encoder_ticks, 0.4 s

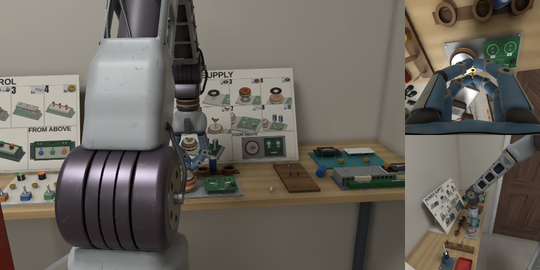R joints -25 32 109 -1 39 88, 774 217 82, 1 -1 -100, 47 -88 1, 0, tips 18 -5 145, 18 7 144, -18 7 144, -18 -7 144. Torso joints 380. Base. Camera -15 -300 476, 81 49 -32, 51 -86 -2
1768,2409,3291,2036,2486,3044,0,18,-5,145,18,7,144,-18,7,144,-18,-7,144,380,0,0,2048

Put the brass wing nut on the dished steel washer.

1744,2418,3291,2047,2481,2989,0,18,4,140,18,-5,138,-18,-6,138,-18,6,138,380,0,0,2048
